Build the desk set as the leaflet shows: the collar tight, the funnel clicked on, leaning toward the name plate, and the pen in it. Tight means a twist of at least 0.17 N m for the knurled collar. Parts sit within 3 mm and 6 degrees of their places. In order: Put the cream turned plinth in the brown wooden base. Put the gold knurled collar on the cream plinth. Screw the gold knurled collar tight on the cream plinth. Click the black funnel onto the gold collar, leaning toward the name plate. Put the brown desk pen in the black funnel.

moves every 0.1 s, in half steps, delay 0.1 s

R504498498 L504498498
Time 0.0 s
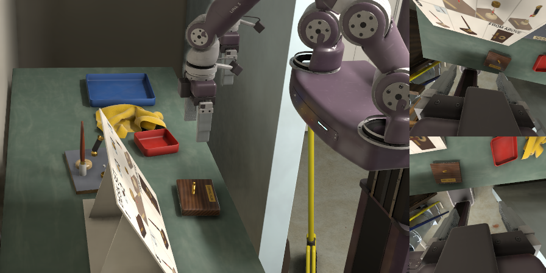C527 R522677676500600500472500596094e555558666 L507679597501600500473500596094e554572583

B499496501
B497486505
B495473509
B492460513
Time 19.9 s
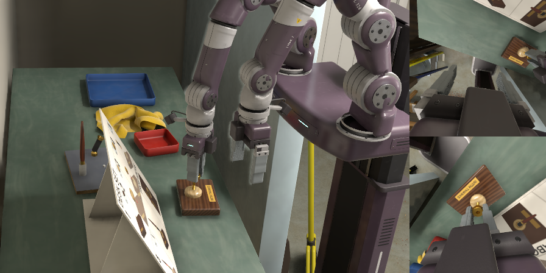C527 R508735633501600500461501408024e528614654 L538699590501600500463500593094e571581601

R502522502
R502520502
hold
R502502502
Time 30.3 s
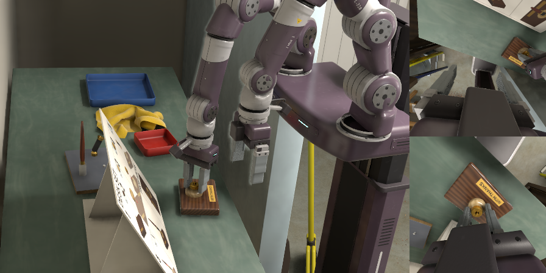C527 R509741634500600500588500452034e527618652 L538699590501600500463500593094e571581601

R502498504500394500500
R502498504500384500500
R500498504500382500500
R500498502500380500500
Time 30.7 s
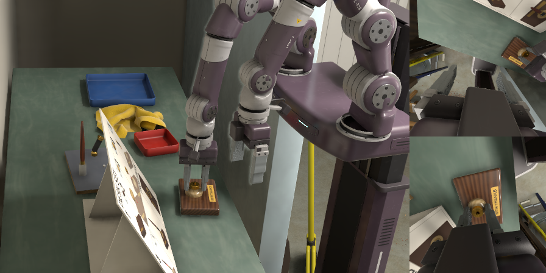C527 R509741634500600500596500528034e527618652 L538699590501600500463500593094e571581601

R500498502500382500500
R500498502500382500500
R500498504500382500500
R500498504500382500500
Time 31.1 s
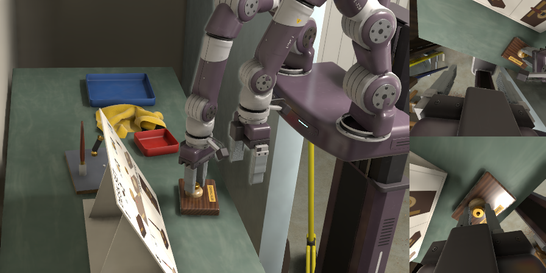C527 R508741634500600500538500593034e527618652 L537699590501600500463500593094e571581601

R500498502500382502500
R500498500500382502500
R500500500500382500500
R500500500500382500500
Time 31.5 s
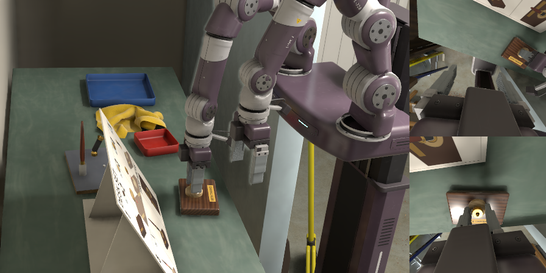C527 R508741634500600500451500587034e526618653 L538699590501600500463500593094e571581601

R500498502500382500500
R500498500500380500500
R500498500500382502500
R502498500500382502500
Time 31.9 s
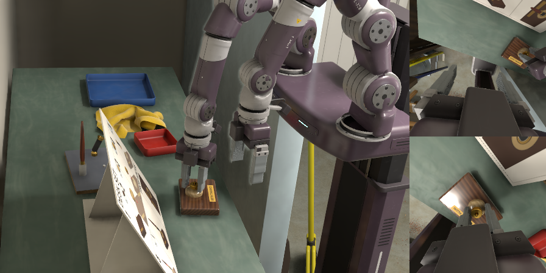C527 R508741634501600500401501516034e526618653 L537699590501600500463500593094e571581601

R502498500500382502500
R502498500500382502500
R502498500500382502500
R502498500500382500500
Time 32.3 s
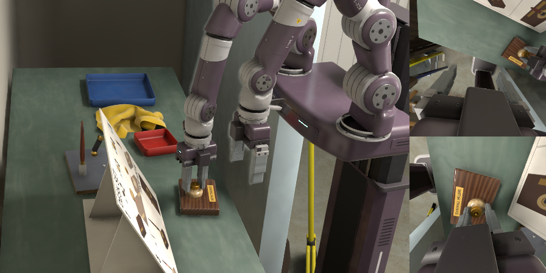C527 R508741634500600500426500433034e527618653 L537699590501600500463500593094e571581601

R502498500500382500500
R502498500500382502500
R502498502500382502500
R502498502500382502500
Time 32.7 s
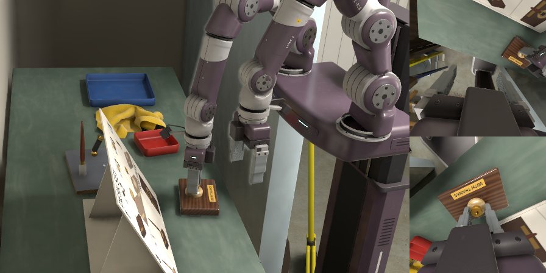C527 R508741633500600500507500400034e527618652 L537699590501600500463500593094e571581601

R502498502500410500466
R502498502500456500500
hold
hold
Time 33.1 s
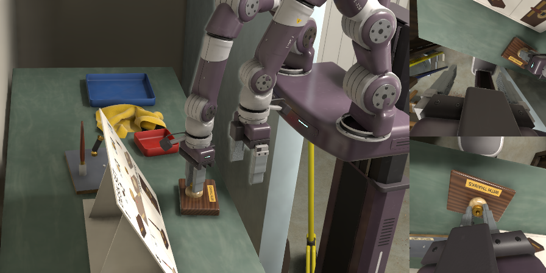C527 R508741634500600500556500417024e527618653 L537699590501600500463500593094e571581601

R502498500498528500500
R502498500498576500500
R500498500500608500500
R500498498500618500500
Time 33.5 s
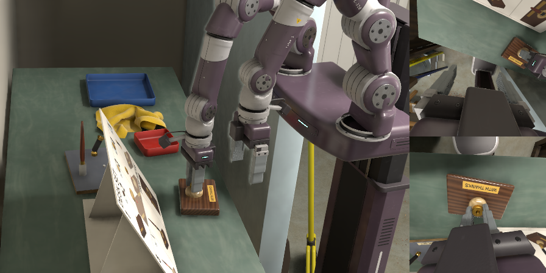C527 R508741634500600500523500403024e527618653 L537699590501600500463500593094e571581601

R500498498498620500500
R498498498498620500500
R498498498500620500500
R498498498498620500500
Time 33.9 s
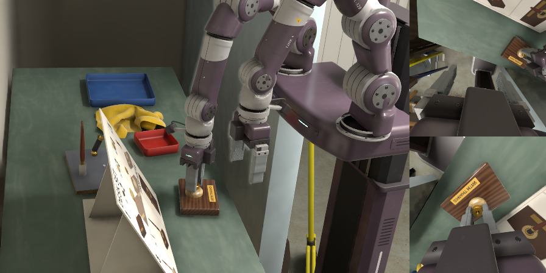C527 R508741634500600500438500421024e527618653 L538699590501600500463500593094e571581601

R498498498498620500500
R496498498498620500500
R496498498498620500500
R498498500500620500500
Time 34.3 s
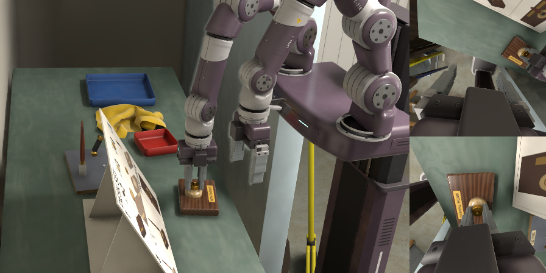C527 R508741634500600500400500499024e527618653 L538699590501600500463500593094e571581601

R498498502500620500500
R498498502498618500500
R500498502498618500500
R500498504500620500500
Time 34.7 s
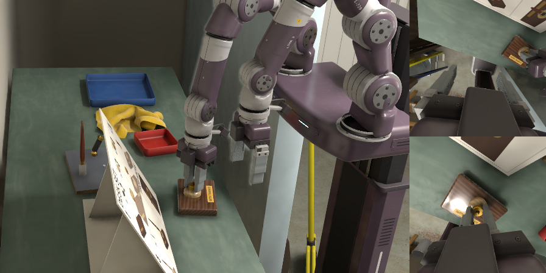C527 R508741634500600500437500577024e527618653 L538699590501600500463500593094e571581601

R502498504500620500500
R504498504500620500500
R504498504500618500500
R504498506498618498500
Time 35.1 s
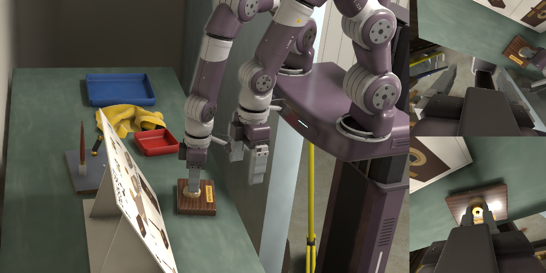C527 R508741634500600500522500598024e527618653 L537699590501600500463500593094e571581601

R506498504498618498500
R506498504500618500500
R506498504500618500500
R506498502500618498500
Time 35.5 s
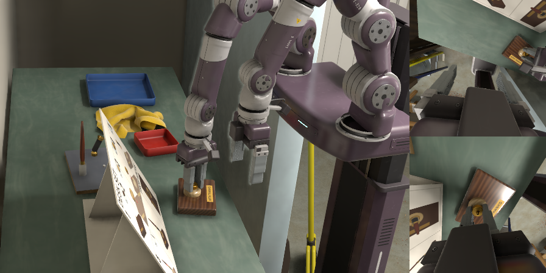C527 R508741634500600500590500544024e527618653 L537699590501600500463500593094e571581601

R506498500500618498500
R506498500500620500500
R504498500500592500500
R504498500500544498500
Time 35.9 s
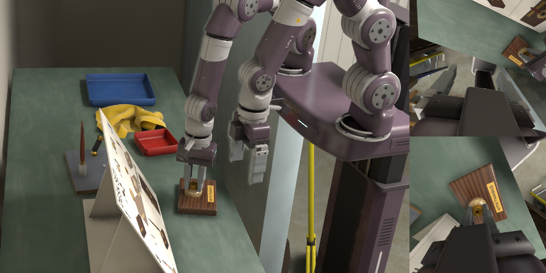C527 R508741634500600500591500459024e527618652 L537699590501600500463500593094e571581601

hold
hold
R504498500500500500514
R504498500500500500510
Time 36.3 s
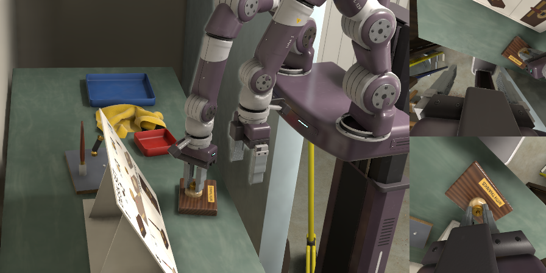C527 R508741634500600500586500449025e527618652 L537699590501600500463500593094e571581601

hold
hold
R502500504500490500500
R502500504500450500500
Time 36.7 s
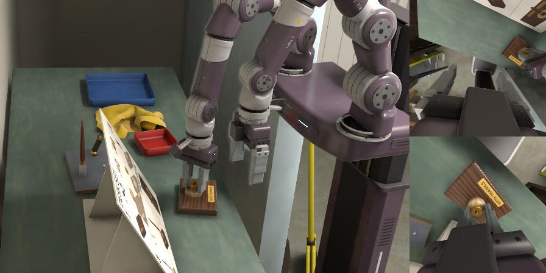C527 R508741634500600500587500450034e527618652 L538699590501600500463500593094e571581601

R502498502500406500500
R502498502500386500500
R502498504500382500500
R500498504500382500500
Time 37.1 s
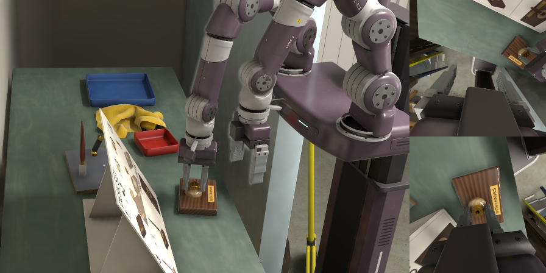C527 R509741634500600500598500518034e527618652 L538699590501600500463500593094e571581601

R500498504500382500500
R500498502500382500500
R500498502500382500500
R500498502500382500500
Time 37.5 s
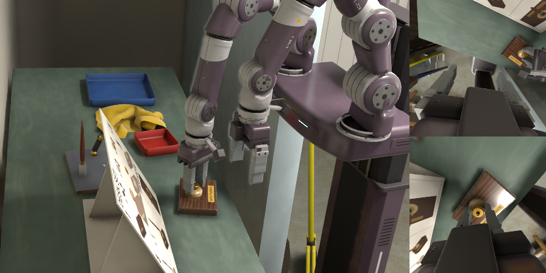C527 R508741634500600500548500588034e527618653 L537699590501600500463500593094e571581601

R500498502500382502500
R500498500500382502500
R500498500500382500500
R498498500500380500500
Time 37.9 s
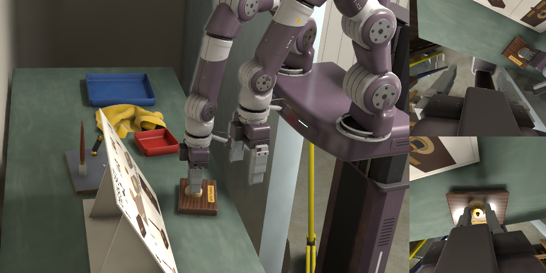C527 R508741634500600500461500592034e527618653 L537699590501600500463500593094e571581601

R498498500500382500500
R500498500500382500500
R502498500500382502500
R502498500500382502500
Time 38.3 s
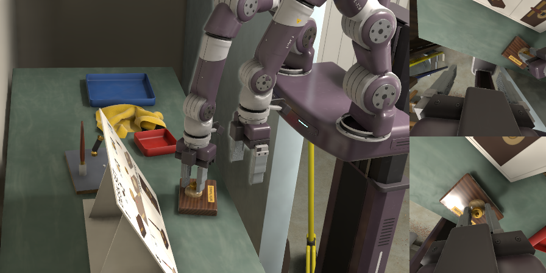C527 R507741634500600500404501527034e527618653 L537699590501600500463500593094e571581601

R502498500500382502500
R502498500500382500500
R502498500500382500500
R502500500500382502500
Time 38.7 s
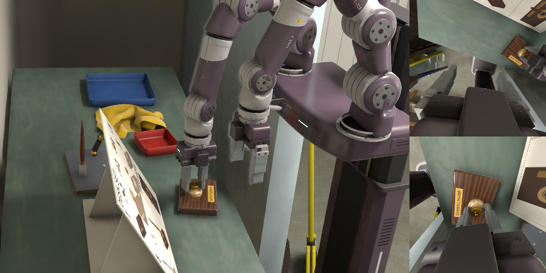C527 R508741634500600500419500442034e527618653 L538699590501600500463500593094e571581601

R502500500500382502500
R504498500500382502500
R504498502500382500500
R504498502500382500500
